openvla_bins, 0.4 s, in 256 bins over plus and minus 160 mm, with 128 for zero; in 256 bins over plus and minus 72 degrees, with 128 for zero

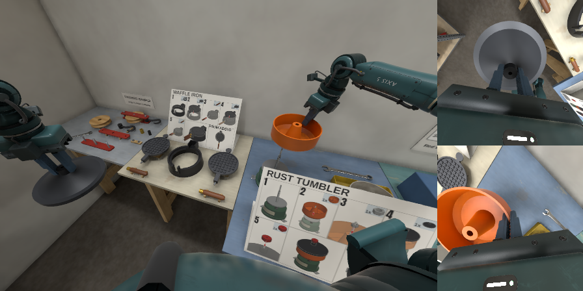R 336 -91 599, -11 62 78, 84 -37 40, 4. L -422 62 426, 0 75 66, 96 -18 20, 27. Base. Head -16 41. Camera 615, 0 -76 -66

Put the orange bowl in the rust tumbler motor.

106 143 128 127 119 120 1 128 128 128 128 128 128 3 128 128 128 128 128
